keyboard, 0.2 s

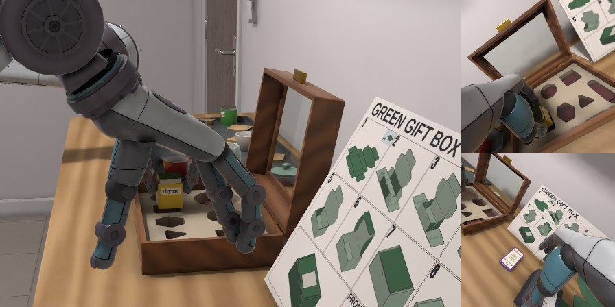R -53 259 634, 0 100 0, 91 0 42, 119, tips 21 -14 152, 30 130 154, 6 130 155. L -100 346 1114, 0 100 0, -98 0 -18, 37, tips 22 -29 153, 29 -86 155, 6 -86 154. Base. Camera 423, 0 26 97, 100 -1 0

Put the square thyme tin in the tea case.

L> a1 f1 e1 x15
